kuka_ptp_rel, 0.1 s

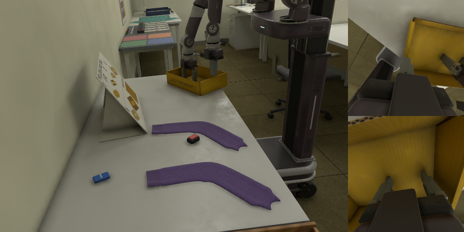R joints -14 79 0 76 0 25 -19, 509 -74 15, 0 0 -100, 54 -84 0, 79. L joints -15 63 -12 122 3 7 45, 402 97 102, 0 -1 -100, 54 -84 0, 0. Torso joints 780. Base. Camera 673 1447 556, -3 -89 -45, -99 8 -8

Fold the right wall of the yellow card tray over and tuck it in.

R: GRIP(79.5)
L: GRIP(0.1)
